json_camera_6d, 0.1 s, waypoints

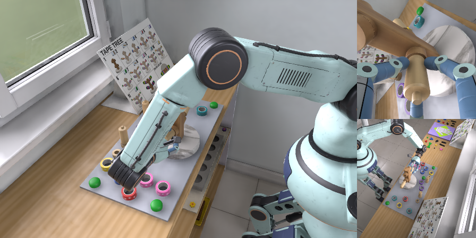R -34 54 884, 37 -30 88, -2 94 33, 25, tips 0 -20 146, 17 11 146, -18 11 146. Base. Camera 708, -1 -78 -63
{"arm": {"position": [-0.034, 0.054, 0.884], "rotation": [0.930, 0.138, -0.341, -0.019, 0.944, 0.331], "gripper": 0.025, "thumb": [0.000, -0.020, 0.146], "index": [0.017, 0.011, 0.146], "middle": [-0.018, 0.011, 0.146]}, "base": [0.000, 0.000, 0.000]}

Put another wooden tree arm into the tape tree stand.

{"arm": {"position": [-0.034, 0.053, 0.885], "rotation": [0.930, 0.139, -0.342, -0.019, 0.944, 0.330], "gripper": 0.058, "thumb": [0.000, -0.041, 0.146], "index": [0.036, 0.021, 0.146], "middle": [-0.036, 0.021, 0.146]}, "base": [0.000, 0.000, 0.001]}
